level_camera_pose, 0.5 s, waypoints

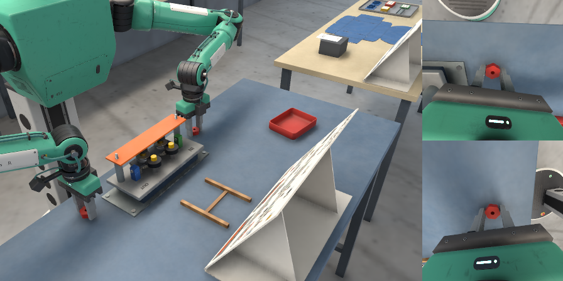R -324 696 683, 0 100 -2, -81 1 58, 35. L -61 697 1057, 1 100 0, 69 -1 72, 33. Base. Camera 713, 0 57 82, 100 1 0
R419674421500600498419501558035 L485674514501600500569499572033 B500500500

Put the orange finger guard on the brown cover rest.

R419672421500600498419501558042 L485672514501600500569499572042
